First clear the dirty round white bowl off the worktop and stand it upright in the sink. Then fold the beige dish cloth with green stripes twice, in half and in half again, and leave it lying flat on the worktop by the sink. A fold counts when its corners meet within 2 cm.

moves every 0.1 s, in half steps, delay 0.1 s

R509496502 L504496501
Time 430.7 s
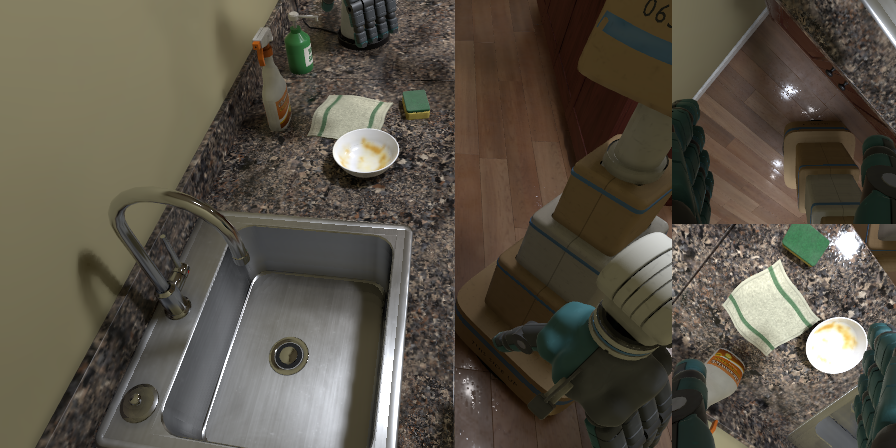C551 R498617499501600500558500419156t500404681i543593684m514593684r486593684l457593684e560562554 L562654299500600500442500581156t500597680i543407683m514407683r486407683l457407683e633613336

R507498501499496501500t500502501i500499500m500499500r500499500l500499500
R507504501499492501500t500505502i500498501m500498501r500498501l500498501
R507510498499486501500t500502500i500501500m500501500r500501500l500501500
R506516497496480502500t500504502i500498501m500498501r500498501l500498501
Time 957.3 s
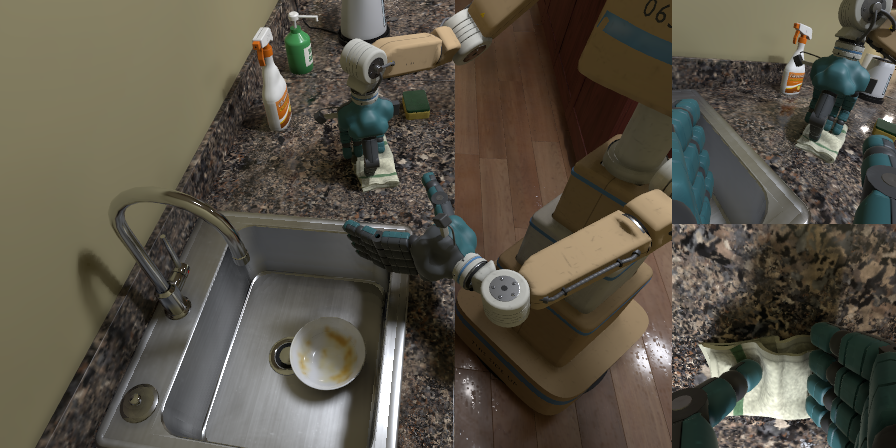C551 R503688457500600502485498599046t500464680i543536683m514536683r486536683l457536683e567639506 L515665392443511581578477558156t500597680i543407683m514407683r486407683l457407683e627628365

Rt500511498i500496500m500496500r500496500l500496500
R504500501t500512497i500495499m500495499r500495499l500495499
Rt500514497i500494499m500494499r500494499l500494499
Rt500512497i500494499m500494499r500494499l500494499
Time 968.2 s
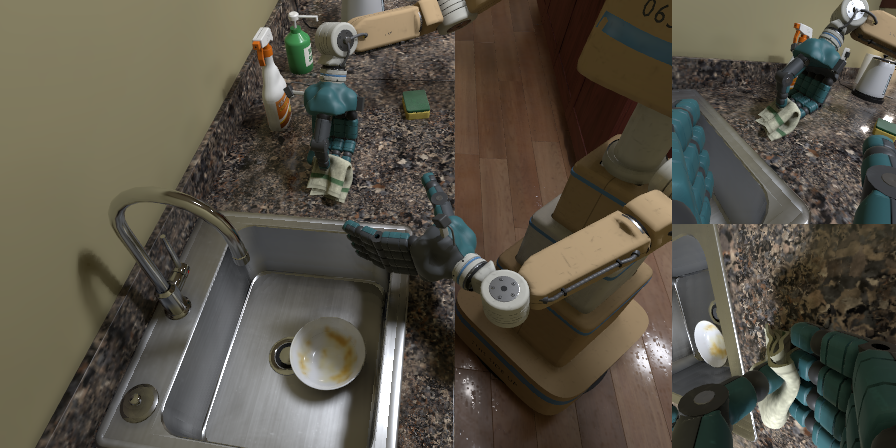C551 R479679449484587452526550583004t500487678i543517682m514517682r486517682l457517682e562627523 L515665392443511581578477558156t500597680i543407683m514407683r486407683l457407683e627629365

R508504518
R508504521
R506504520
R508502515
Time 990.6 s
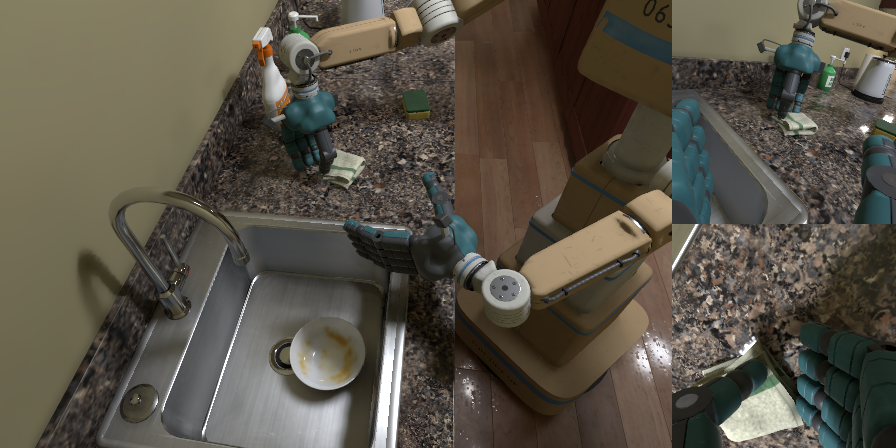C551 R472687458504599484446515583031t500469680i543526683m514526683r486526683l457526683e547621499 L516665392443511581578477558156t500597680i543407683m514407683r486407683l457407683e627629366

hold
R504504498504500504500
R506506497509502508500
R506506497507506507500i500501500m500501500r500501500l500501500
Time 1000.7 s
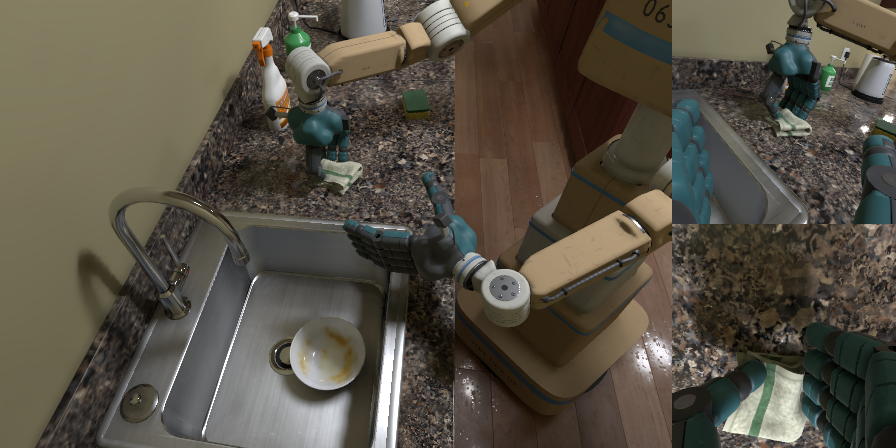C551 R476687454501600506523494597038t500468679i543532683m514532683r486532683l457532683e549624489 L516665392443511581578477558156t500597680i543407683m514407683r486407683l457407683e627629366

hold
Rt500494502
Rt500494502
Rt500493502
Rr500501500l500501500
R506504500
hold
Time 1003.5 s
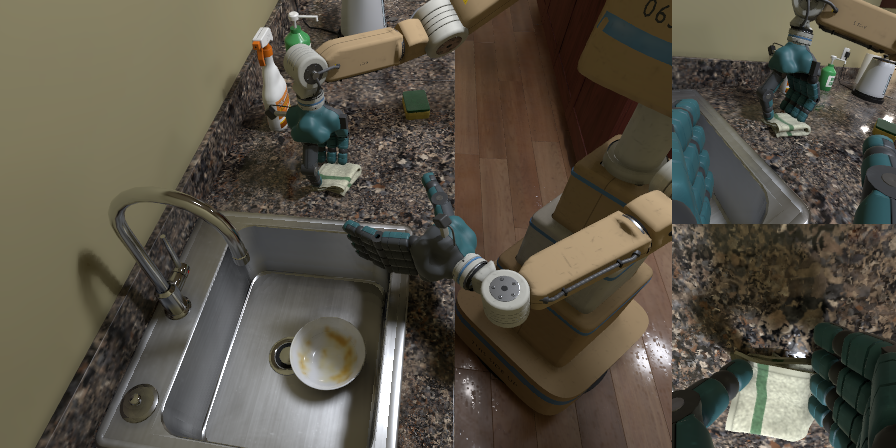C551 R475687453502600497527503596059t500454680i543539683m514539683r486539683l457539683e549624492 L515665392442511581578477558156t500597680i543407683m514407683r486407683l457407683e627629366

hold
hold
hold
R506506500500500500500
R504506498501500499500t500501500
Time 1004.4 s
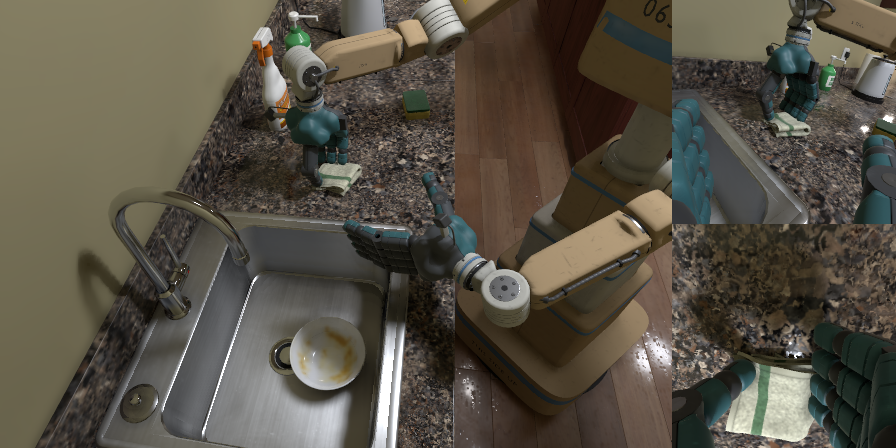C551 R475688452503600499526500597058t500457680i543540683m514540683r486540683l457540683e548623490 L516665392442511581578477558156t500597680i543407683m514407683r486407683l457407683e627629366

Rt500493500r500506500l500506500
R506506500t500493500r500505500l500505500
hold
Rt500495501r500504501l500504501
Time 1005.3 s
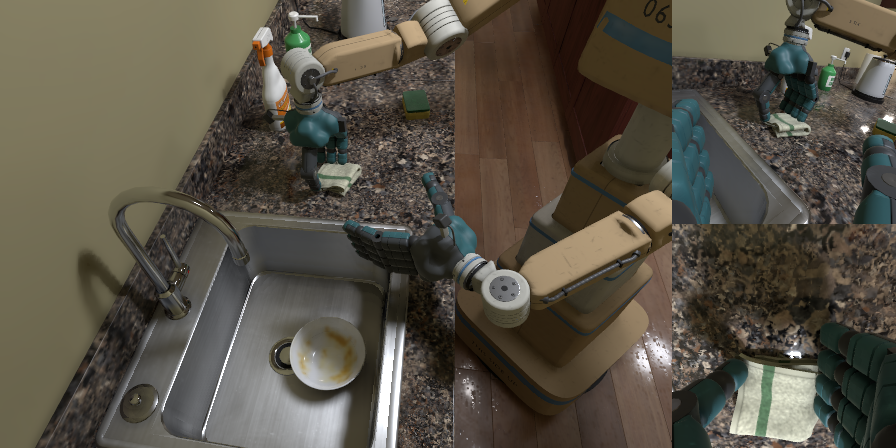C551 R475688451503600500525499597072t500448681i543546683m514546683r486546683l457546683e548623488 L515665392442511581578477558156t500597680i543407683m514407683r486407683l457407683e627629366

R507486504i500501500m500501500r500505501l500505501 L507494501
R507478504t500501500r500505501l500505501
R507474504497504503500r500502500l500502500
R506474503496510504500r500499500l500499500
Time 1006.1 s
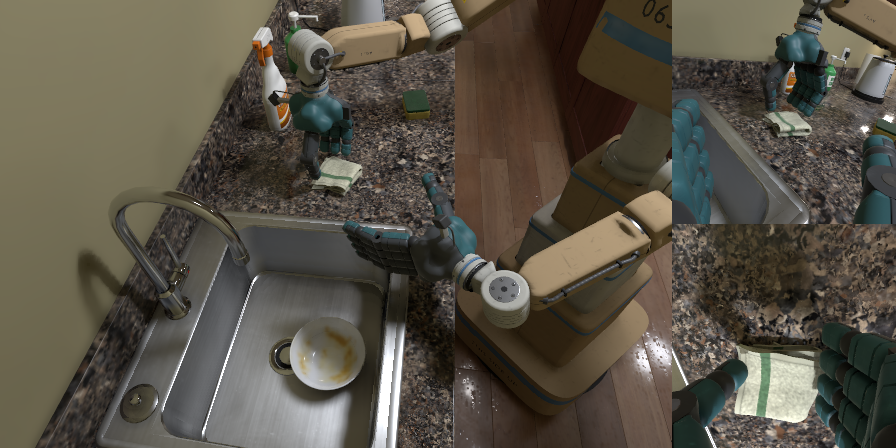C551 R477680454498600494536506593073t500448681i543547684m514547684r486547684l457547684e551626500 L515665391443511581578477558156t500597680i543407683m514407683r486407683l457407683e627629366

R528484523494514503500t500502500i500498500m500498500r500498500l500498500
R529488519494512503500t500501500i500499500m500499500r500499500l500499500
R522494515496508502500
R515496511497506500500t500502500i500498500m500498500r500498500l500498500
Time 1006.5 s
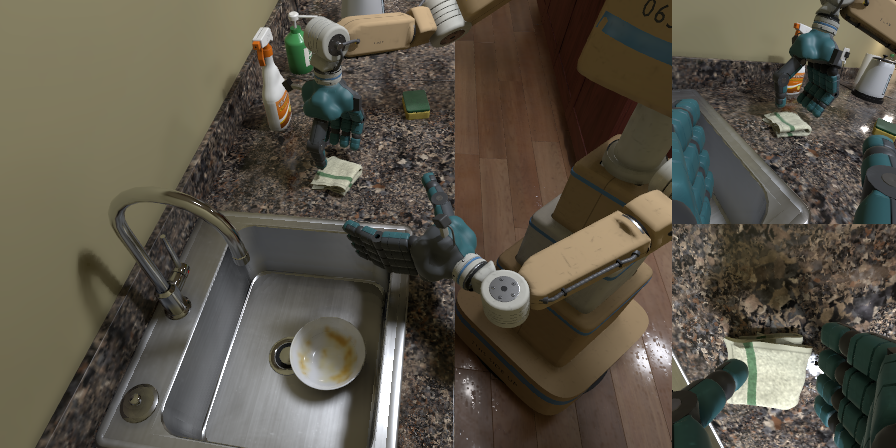C551 R482678458494599491544510589072t500449681i543546684m514546684r486546684l457546684e555627508 L515665392443511581578477558156t500597680i543407683m514407683r486407683l457407683e627629365

R509496505t500501500i500499500m500499500r500499500l500499500
hold
Rt500502500i500499500m500499500r500499500l500499500
Rt500501500
Rt500502500i500498500m500498500r500498500l500498500
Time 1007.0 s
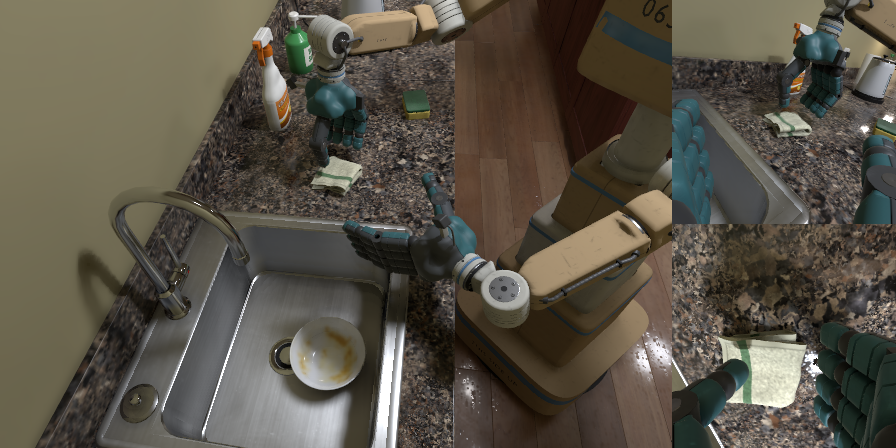C551 R483678459494599490545511588070t500450681i543545684m514545684r486545684l457545684e556628511 L515665391443511581578477558156t500597680i543407683m514407683r486407683l457407683e627629365

R506496500500502500500t500505500i500495500m500495500r500495500l500495500
R508498500t500508500i500493500m500493500r500493500l500493500
R511500500499504501500t500512500i500495500m500495500r500495500l500495500
R513500498499506501500t500512500i500493500m500493500r500493500l500493500
R514502499499508501500t500513500i500489500m500489500r500489500l500489500
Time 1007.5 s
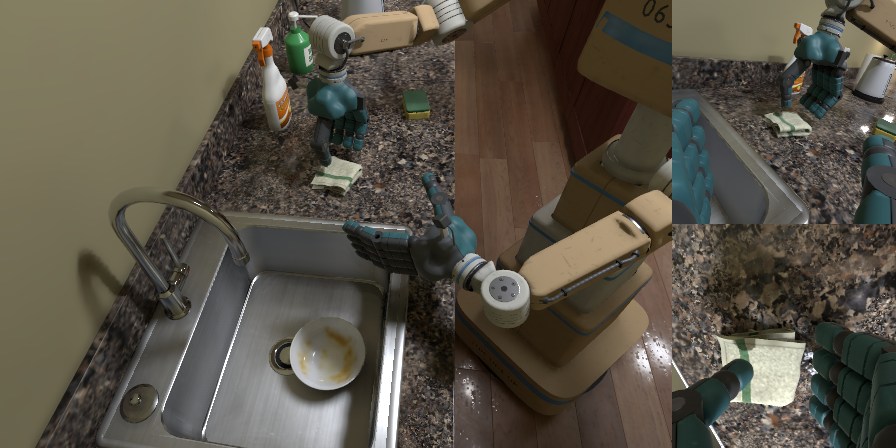C551 R484679459494599490548512587056t500457681i543539684m514539684r486539684l457539684e557629512 L515665391443511581578477558156t500597680i543407683m514407683r486407683l457407683e627629365

R517504499499508499500t500504499i500497500m500497500r500497500l500497500
R517504499499508499500t500511497i500494499m500494499r500494499l500494499
R515502498499508501500t500505500i500496500m500496500r500496500l500496500
R513500498t500505500i500495500m500495500r500495500l500495500
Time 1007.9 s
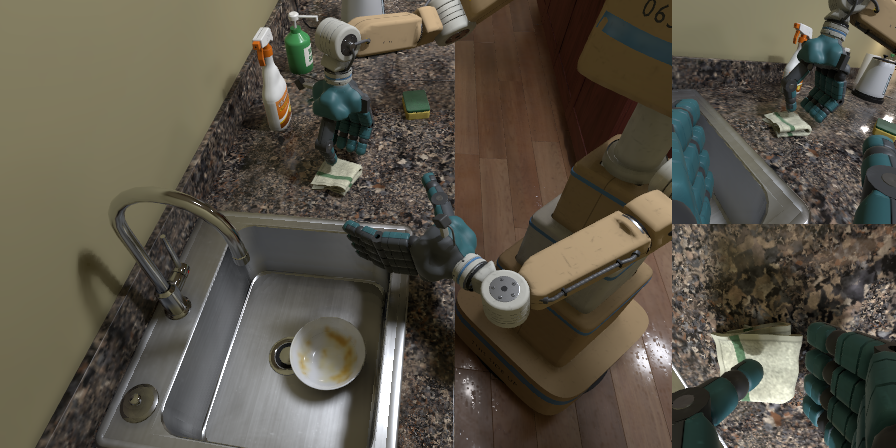C551 R487680459494599489552512584042t500465680i543533684m514533684r486533684l457533684e559630513 L515665391443511581578477558156t500597680i543407683m514407683r486407683l457407683e627629365

R508498500500502500500i500495500m500495500r500495500l500495500
R504502498t500507498i500497499m500497499r500497499l500497499
R501508496t500501500i500498500m500498500r500498500l500498500
Rt500504499i500498500m500498500r500498500l500498500
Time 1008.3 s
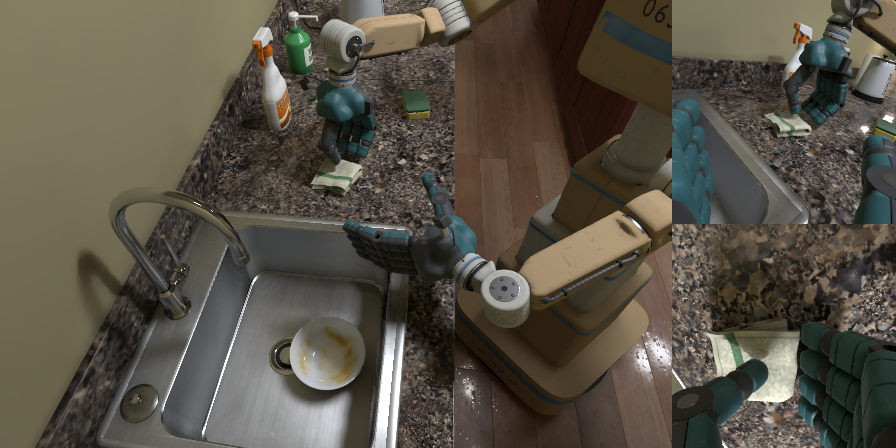C551 R488681459493599489554513583031t500471680i543527683m514527683r486527683l457527683e560631513 L515665391443511581578477558156t500597680i543407683m514407683r486407683l457407683e627629365

Rt500498501i500500501m500500501r500500501l500500501
hold
R504496501t500498501
hold
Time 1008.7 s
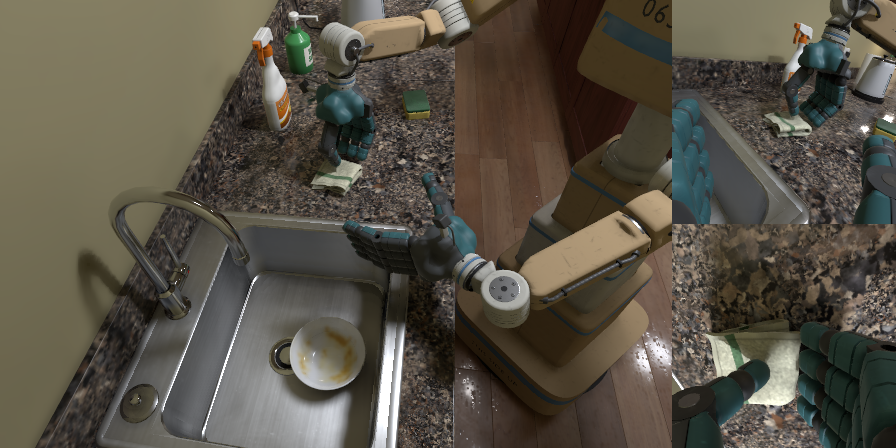C551 R488682458493599489554513583029t500471680i543526684m514526684r486526684l457526684e560631512 L515665391443511581578477558156t500597680i543407683m514407683r486407683l457407683e627629365

R504502501
R504506501
R506506500
R506506500
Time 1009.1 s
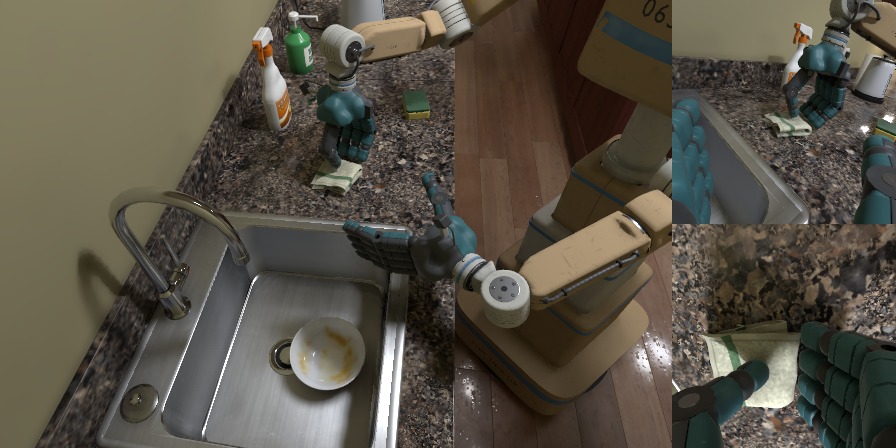C551 R488684458493599489554513583030t500471680i543527684m514527684r486527684l457527684e561632513 L515665391442511581578477558156t500597680i543407683m514407683r486407683l457407683e627629365

R504506501500502500500
R504508501
R504506501
R503504500
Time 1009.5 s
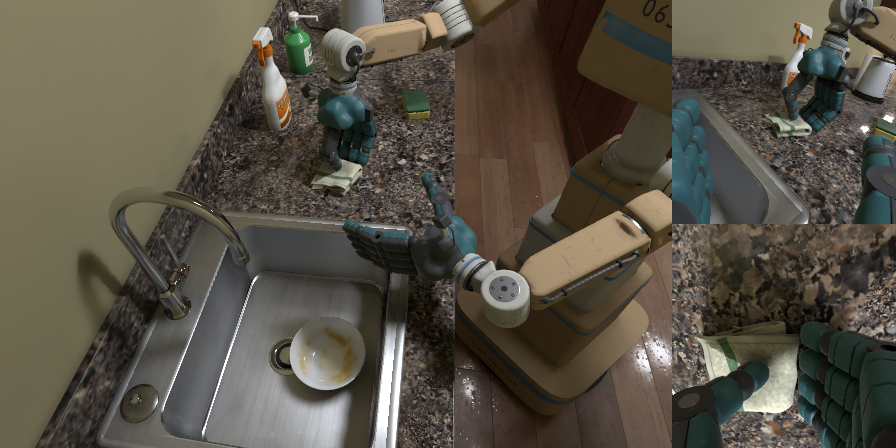C551 R489686458493599489555513583030t500471680i543527684m514527684r486527684l457527684e561632512 L515665391442511581578477558156t500597680i543407683m514407683r486407683l457407683e627629365

R503504500
R504504501
R503502503
hold
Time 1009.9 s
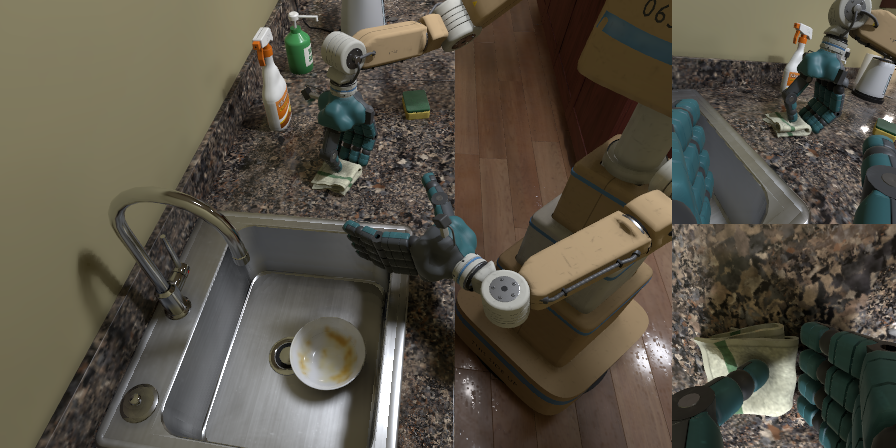C551 R488687459493599489555513583030t500471680i543527684m514527684r486527684l457527684e562633512 L515665391442511581578477558156t500597680i543407683m514407683r486407683l457407683e627629365

hold
R503500500501500499500
R503502500504500498500t500502500i500497500m500497500r500497500l500497500
Rt500502499i500498499m500498499r500498499l500498499
R504500504t500502500i500497499m500497499r500497499l500497499
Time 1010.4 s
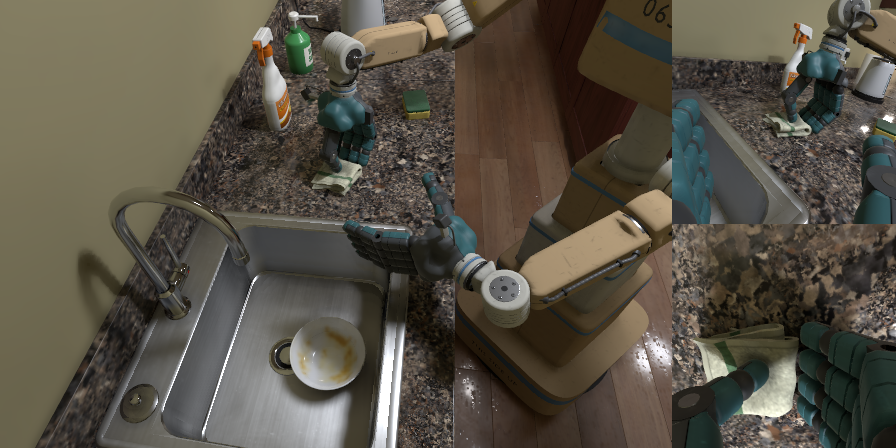C551 R488688458493599490555512583029t500471680i543525684m514525684r486525684l457525684e562633511 L515665391442511581578477558156t500597680i543407683m514407683r486407683l457407683e627628365

R507500507499500501500
R507502510496500502500t500509498i500496499m500496499r500496499l500496499
R509502511496500502500t500516494i500493498m500493498r500493498l500493498
R509502511494502503500t500520493i500492498m500492498r500492498l500492498
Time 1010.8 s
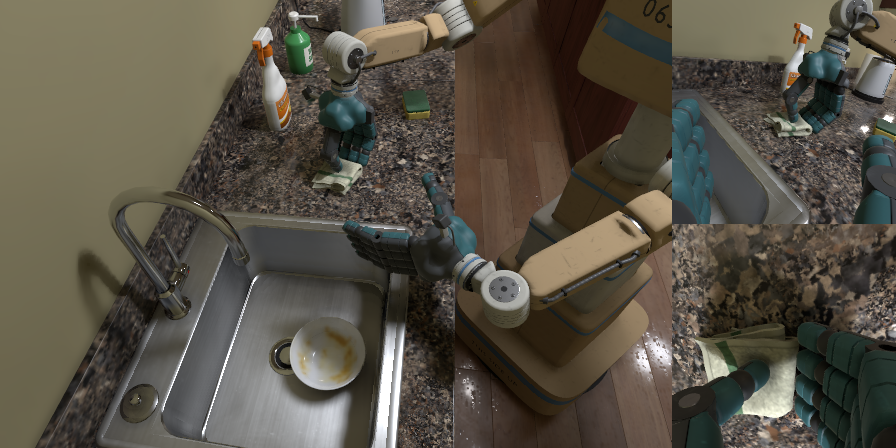C551 R489688459492599488554514583025t500472680i543523683m514523683r486523683l457523683e563633513 L515665391443511581578477558156t500597680i543407683m514407683r486407683l457407683e627628365

R507500507494502503500t500517493i500493498m500493498r500493498l500493498
R504498504494500503500t500513496i500494499m500494499r500494499l500494499
R504498501i500495499m500495499r500495499l500495499
Rt500509497i500495499m500495499r500495499l500495499
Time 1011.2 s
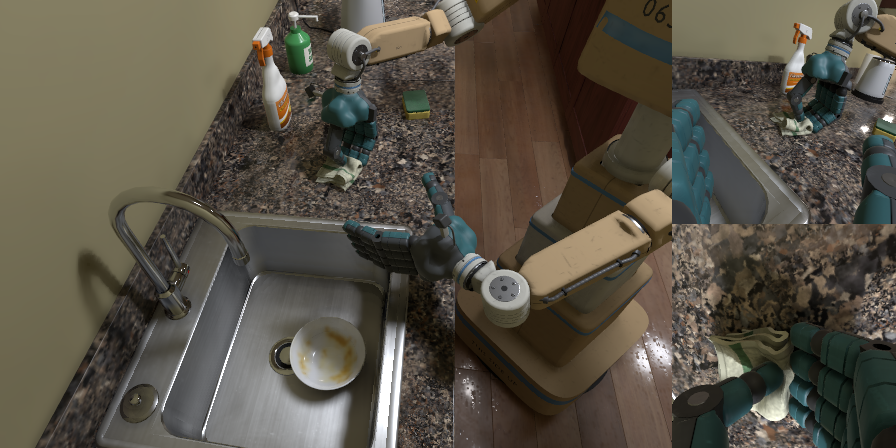C551 R489688460490598484554519582004t500486675i543516681m514516681r486516681l457516681e564633518 L516665392443511581578477558156t500597680i543407683m514407683r486407683l457407683e627629365

Ri500495499m500495499r500495499l500495499
Rt500510497i500495499m500495499r500495499l500495499
Ri500495499m500495499r500495499l500495499
Ri500494498m500494498r500494498l500494498
Rt500511496
hold
Ri500494498m500494498r500494498l500494498
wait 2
R504490501501502501500
R503480503503504500500i500494498m500494498r500494498
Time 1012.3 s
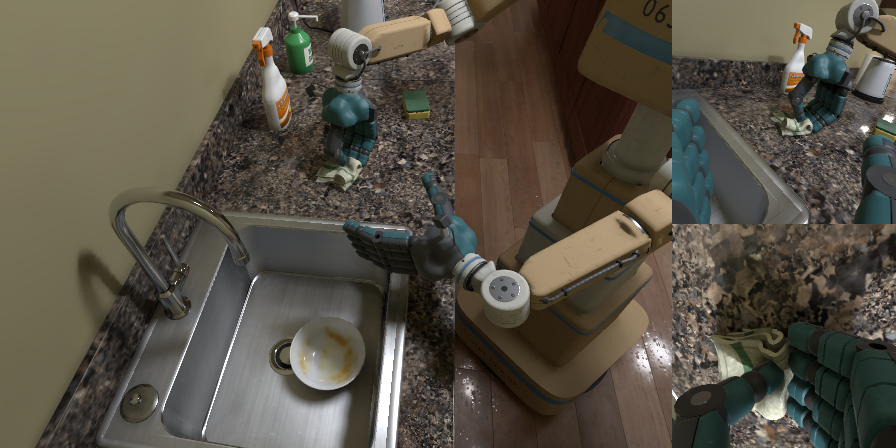C551 R489688460489598484554520582002t500486676i543515682m514515682r486515682l457515682e565633519 L515665391443511581578477558156t500597680i543407683m514407683r486407683l457407683e627629365

R501466501503506500500l500494498
R500454497501508499500
R503448497503514497500t500512495
R504446498503520497500
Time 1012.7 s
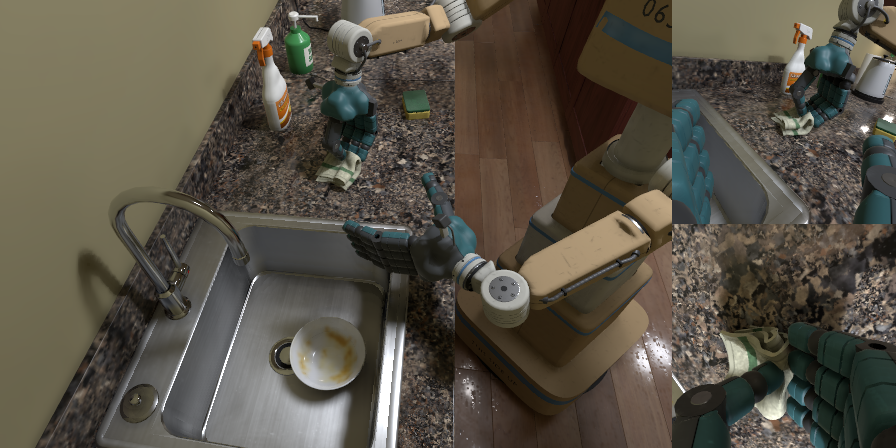C551 R489681461489598486559518579002t500487676i543514682m514514682r486514682l457514682e562630519 L515665392443511581578477558156t500597680i543407683m514407683r486407683l457407683e627629365

R501446496504526496500
R501448493505530494500
R499454486505532494500m500493498r500493498
R498460482504534496500i500493498
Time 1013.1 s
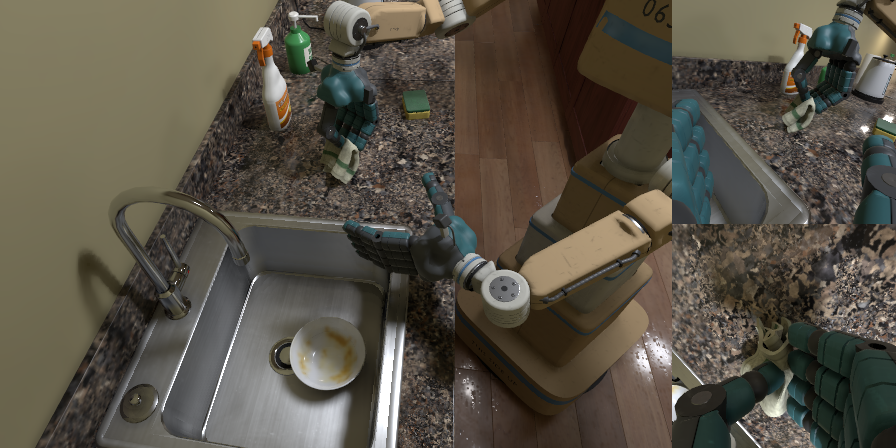C551 R489671460490599490572514568002t500487676i543514682m514514682r486514682l457514682e558627517 L515665391443511581578477558156t500597680i543407683m514407683r486407683l457407683e627629365

R498464482504534496500l500493498
R499468483505532494500
R501476484504532493500
R499484486503534494500
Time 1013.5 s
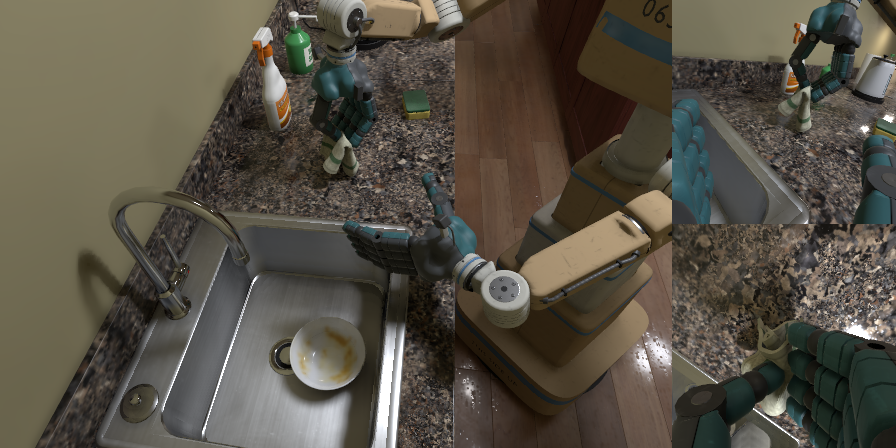C551 R488663456493600496589508545001t500487676i543514683m514514683r486514683l457514683e553625508 L515665391442511581578477558156t500597680i543407683m514407683r486407683l457407683e627629365

R500488489501534496500
R500488492501534496500
R500488492500534494500
R501488490500532494500
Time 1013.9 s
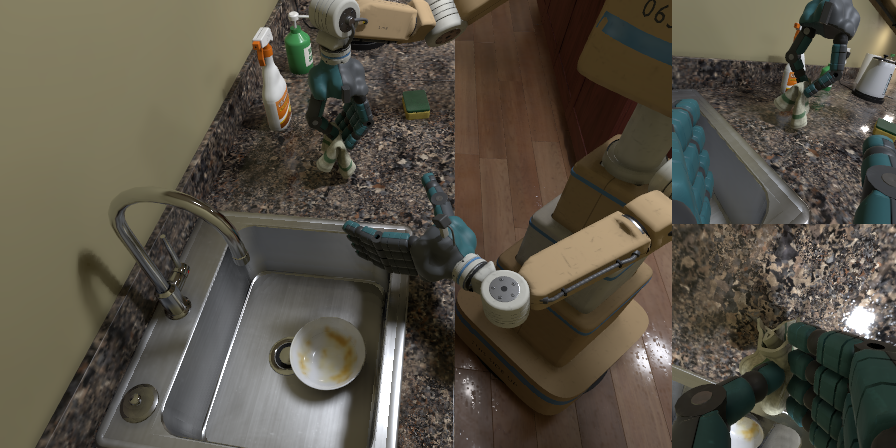C551 R487662454496600499598504521001t500487676i543514683m514514683r486514683l457514683e550624503 L515665391442511581578477558156t500597680i543407683m514407683r486407683l457407683e627629366

R501490490500532494500
R500490489498534496500
R500492492498534496500
R501492493500534494500
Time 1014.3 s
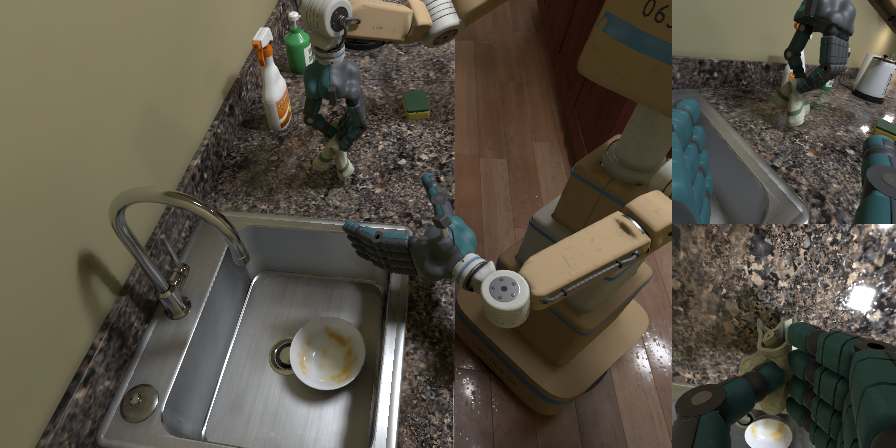C551 R487661451500600499600500499001t500487676i543514683m514514683r486514683l457514683e549623500 L515665391442511581578477558156t500597680i543407683m514407683r486407683l457407683e627629366

R503492494500532494500
R502492491498534496500
R502494491498534496500
R501494493500534494500
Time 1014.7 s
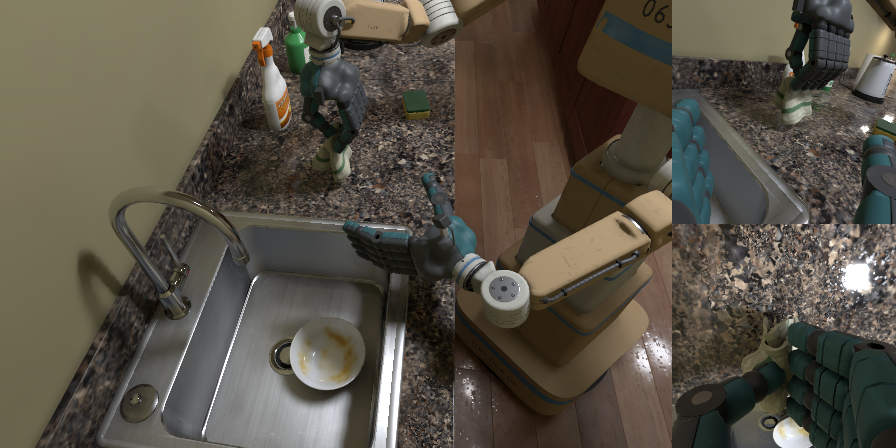C551 R486660450504600498596496473001t500487676i543514683m514514683r486514683l457514683e547621498 L515665391442511581578477558156t500597680i543407683m514407683r486407683l457407683e627629366

R501494493498532493500
R502494491497532494500
R504494493498534496500
R504496496497534494500
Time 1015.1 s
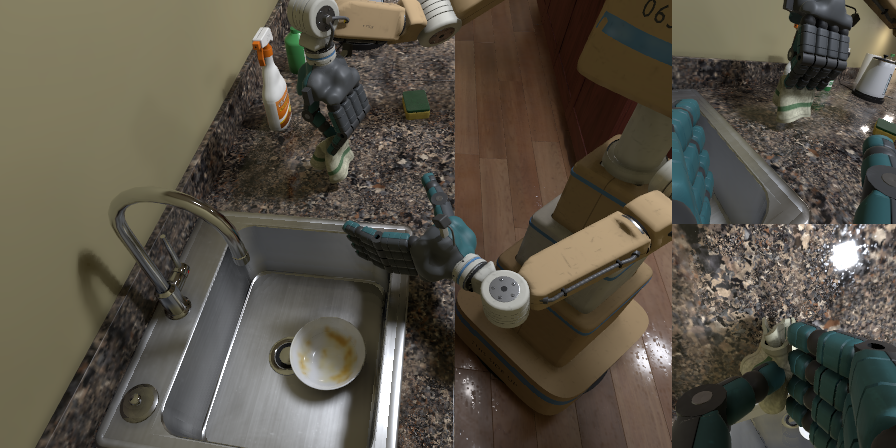C551 R486660448508600495585490447001t500487676i543514683m514514683r486514683l457514683e546620496 L515665391442511581578477558156t500597680i543407683m514407683r486407683l457407683e627629366

R503496494490532493500
R503496497486530492500
R503496497484528494500
R504498496484528494500
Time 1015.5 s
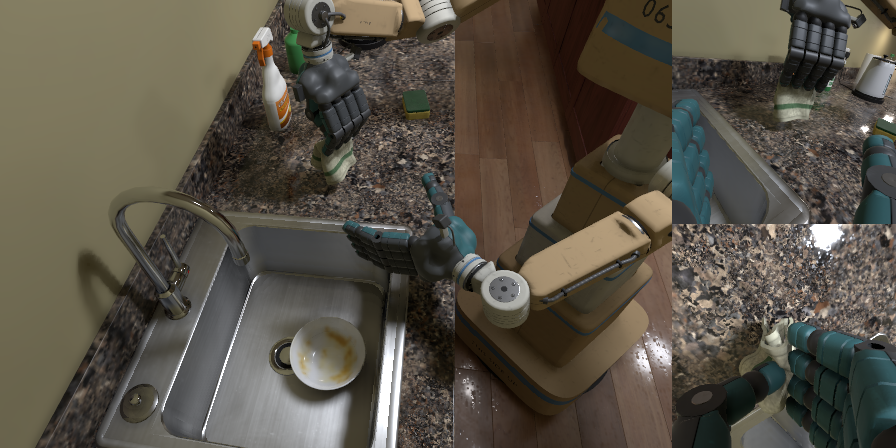C551 R486659447511599487571483431000t500488676i543514683m514514683r486514683l457514683e546619499 L515665391442511581578477558156t500597680i543407683m514407683r486407683l457407683e627629366

R503498494484530494500
R501498496483530492500t500511496
R503498497483530492500
R504498498484530494500
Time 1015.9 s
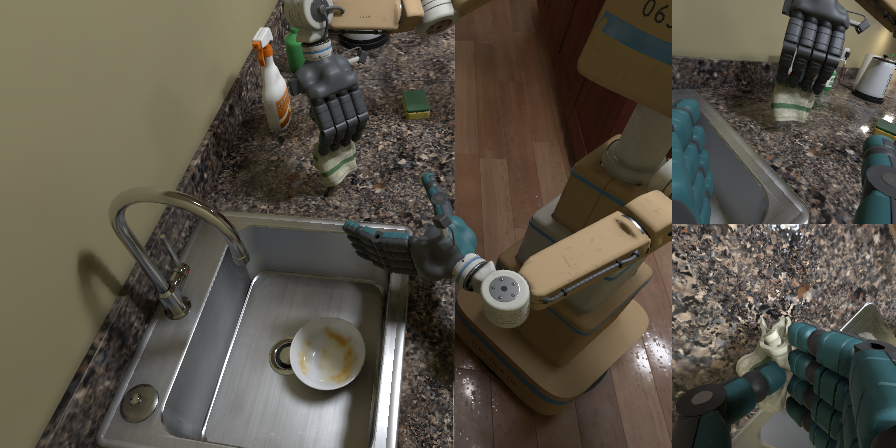C551 R486660445511596473553471420000t500488676i543514683m514514683r486514683l457514683e547618506 L515665391443511581578477558156t500597680i543407683m514407683r486407683l457407683e627629365

R506498500484528494500i500493497m500493497r500493497l500493497
R506498497483528492500
R506498497484530494500
R506500497484530494500
